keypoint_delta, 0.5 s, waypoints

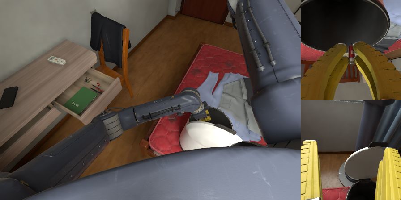R 433 408 212, -59 23 -78, -80 1 60, 110. L 301 674 332, 58 81 7, -11 0 99, 10. Camera 848, 0 84 55, 100 0 0

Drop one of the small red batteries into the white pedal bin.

L500500500497500526503500474
